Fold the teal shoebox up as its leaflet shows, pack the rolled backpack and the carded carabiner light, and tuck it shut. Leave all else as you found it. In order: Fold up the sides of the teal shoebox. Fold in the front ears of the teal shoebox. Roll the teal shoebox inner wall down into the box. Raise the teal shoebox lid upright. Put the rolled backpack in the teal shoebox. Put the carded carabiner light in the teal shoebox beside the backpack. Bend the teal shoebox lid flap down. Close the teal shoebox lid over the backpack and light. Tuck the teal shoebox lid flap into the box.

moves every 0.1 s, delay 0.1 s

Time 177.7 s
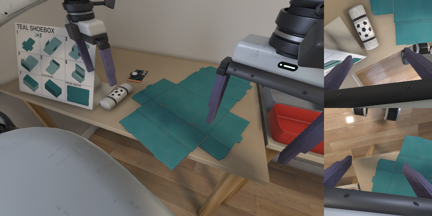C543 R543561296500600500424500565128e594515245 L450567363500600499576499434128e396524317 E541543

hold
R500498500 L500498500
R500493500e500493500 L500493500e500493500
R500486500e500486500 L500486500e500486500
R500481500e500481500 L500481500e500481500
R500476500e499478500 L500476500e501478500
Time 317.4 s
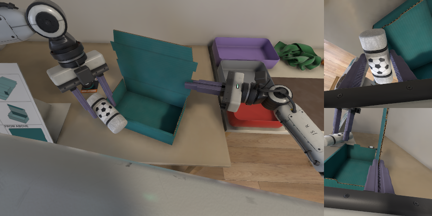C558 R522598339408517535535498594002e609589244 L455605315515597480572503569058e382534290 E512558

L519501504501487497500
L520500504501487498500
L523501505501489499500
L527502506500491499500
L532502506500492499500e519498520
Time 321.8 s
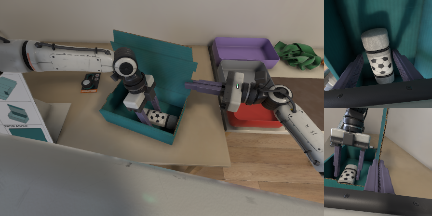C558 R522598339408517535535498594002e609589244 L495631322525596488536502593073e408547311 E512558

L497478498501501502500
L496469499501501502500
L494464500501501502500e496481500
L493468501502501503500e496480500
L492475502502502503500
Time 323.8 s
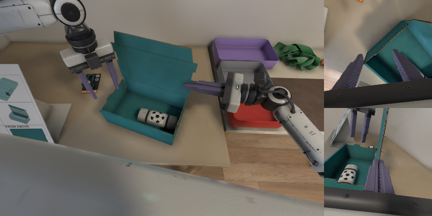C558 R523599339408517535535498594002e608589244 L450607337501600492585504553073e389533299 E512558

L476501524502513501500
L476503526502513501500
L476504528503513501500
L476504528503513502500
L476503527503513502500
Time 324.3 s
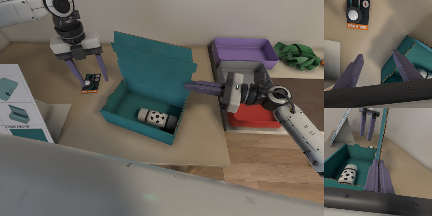C558 R523599339408517535535498594002e608589244 L436608351498600496595503530073e388534298 E512558

L475504524502511501500e500498501
L474505521502509500500
L475507519502507500500
L476510517501504500500
L480510514500503500500
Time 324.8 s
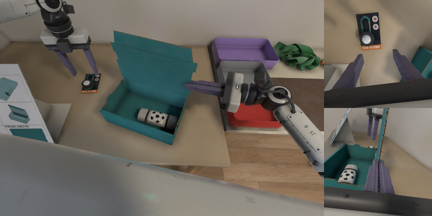C558 R523598339408517535535498594002e608589244 L422611364496600499599504511073e389534299 E512558

L484508510500502500500
L488506506501501500500
L492504504501501500500
L496503502
L499501501
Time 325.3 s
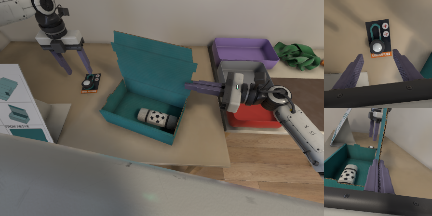C558 R523598339408517535535498594002e608589244 L414615369497600500600503507073e390536299 E512558

hold
hold
hold
Le500492502
Re501502500 Le502485502
Le503484502
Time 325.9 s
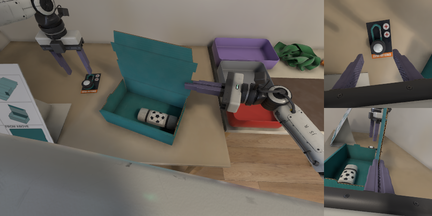C558 R523598339408517535535498594002e608589244 L414615369497600500600503507073e390534300 E512558

Le504484503
Le505485504
Le505485503
Le506484503
Le507483503
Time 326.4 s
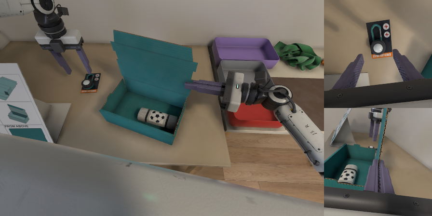C558 R522598339408517535535498594002e608589244 L414614369497600500600503507073e392525301 E512558

Le508483503
Le510484505
Le510485504
hold
hold
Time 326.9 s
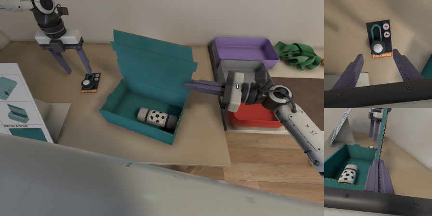C558 R522598339408517535535498594002e609589244 L414614369497600500600503507073e397516303 E512558

hold
L500507500500500499500
L500513501
L499516501500500499500e498513502
L499517500500500499497e495517500
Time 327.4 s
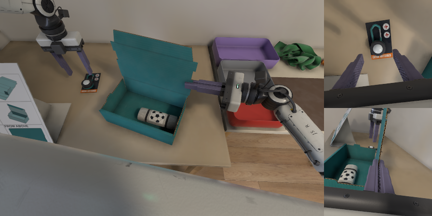C558 R523598339408517535535498594002e609589244 L414617369498600500600502507073e397517303 E512558

L498519500500500499500e495518499
L498519501501500499500e496517500
L499516500501500499500e497513500
L499513500500500499500e499510500
L500507501500500499500
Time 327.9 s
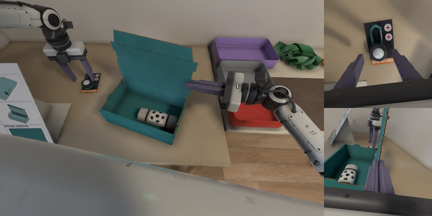C558 R523598339408517535535498594002e609589244 L413627369500600500600500507070e395527304 E512558

hold
L500500500
hold
hold
hold
L501503500
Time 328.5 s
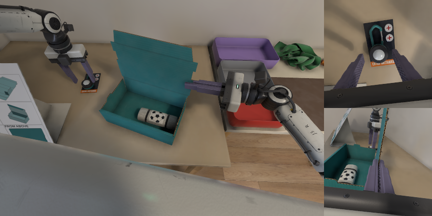C558 R522598339408517535535498594002e608589244 L413629369501600500600499507070e395528304 E512558

L501507500
L501510500e499511500
L501510500
L500510499
L501507501
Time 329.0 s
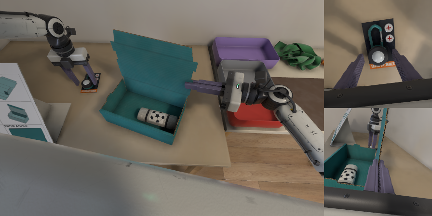C558 R523598339408517535535498594002e609589244 L413633369501600500600499507070e395531304 E512558

L500504501
hold
hold
L500500500500500500496
hold
hold
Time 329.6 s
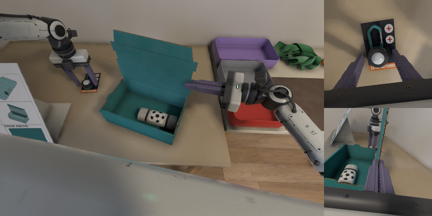C558 R523598339408517535535498594002e609589244 L413634369501600500600499507070e396533305 E512558

L500500500500500500496
hold
L500500500500500500496
hold
L500500500500500500496
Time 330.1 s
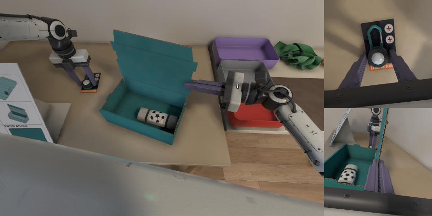C558 R523598339408517535535498594002e609589244 L413634369501600500600499507058e396532305 E512558

hold
L500500500500500500496
hold
L500500500500500500496
hold
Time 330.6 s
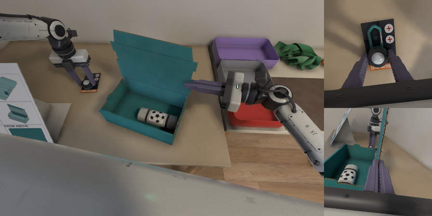C558 R523598339408517535535498594002e609589244 L413634369501600500600499507049e396532304 E512558

L500500500500500500496
hold
L500500500500500500496
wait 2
L500497500e496503498
L500492499e493503496
L500485499e493498494
L500479500
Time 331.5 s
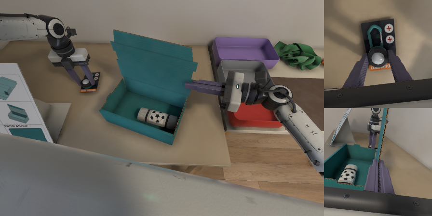C558 R523598339408517535535498594002e609589244 L413632369501600500600499507048e394533303 E512558

L502475499
L502473497
L505474497
L508477496500501500500
L509481493500504500500
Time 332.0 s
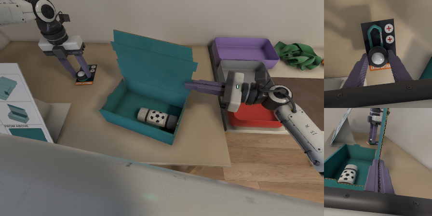C558 R523598339408517535535498594002e609589244 L415618368501600501600499507048e391528300 E512558

L511485489499507500500
L514487484499508500500
L516486480500508500500
L520487476500508500500
L523488474499508500500e494492492
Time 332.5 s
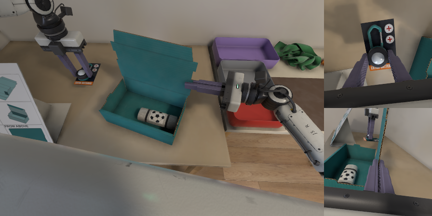C558 R523598339408517535535498594002e609589244 L423610359500600501600500494048e387525296 E512558

L525490475499509499500
L526494476499509499500
L526497479499507500500
L527498482499506500500
L530500484500505500500
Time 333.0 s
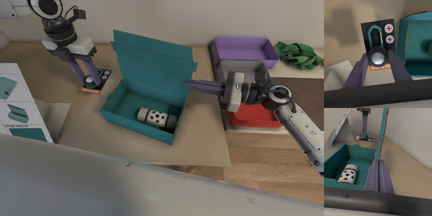C558 R523598339408517535535498594002e609589244 L437606347500600500598500478048e385523294 E512558

L533501484500504500500e512493511
L535502484500504499500
L534503484500504499500
L531504486499504499500
L527503488499504500500
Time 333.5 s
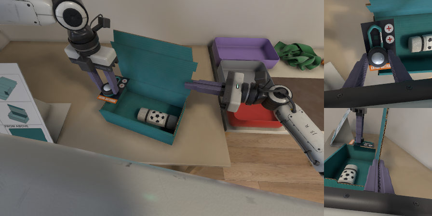C558 R522598339408517535535498594002e609589244 L455607338500600500596500470048e392520300 E512558

L520504491500504500500
L514505494500503499500
L508511497500502499500
L503520499e506505505
L501529500e507508506
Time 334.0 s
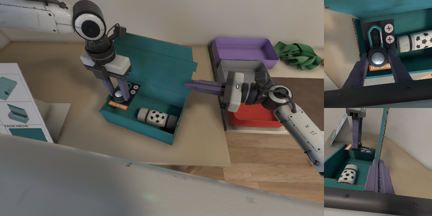C558 R522598339408517535535498594002e608589244 L464611334501600500594499465048e398521305 E512558

L502534500
L501534500
L500530501
L500524501
L500518500
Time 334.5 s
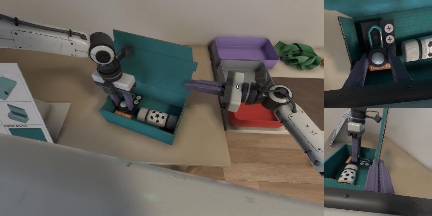C558 R522598339408517535535498594002e609589244 L464629334501600500594499465048e401528308 E512558

L500512500
L501508500
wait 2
L500501500500500500514
L500501500500500500511
hold
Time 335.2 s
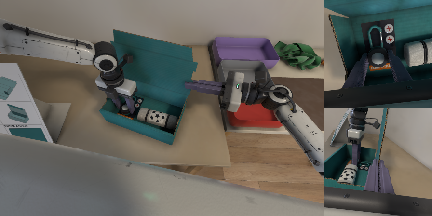C558 R522598339408517535535498594002e609589244 L464634334501600500594499465048e403531309 E512558

hold
hold
hold
L500499500
L500494500
L500487500e497491498
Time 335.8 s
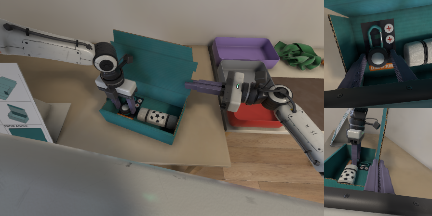C558 R522598339408517535535498594002e609589244 L464633334501600500594499465059e403531309 E512558

L499479500e497486497
L499473499
L500470499
L501470500
L501472499499498500500
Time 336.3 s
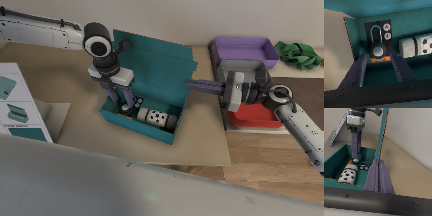C558 R523597339408517535535498594002e609589244 L464619334501600500594499465059e400524307 E512558

L501473499500496500500
L500475497500493501500
L499476496499489501500
L499477494499487500500
L499479493500488500500e495488494
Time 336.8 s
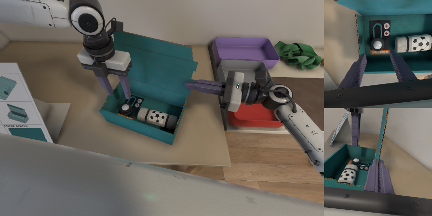C558 R522597339408517535535498594002e609589244 L464605332500600500598500479059e398519304 E512558

L499484495500491500500
L500490497500494500500
L500496498
hold
hold
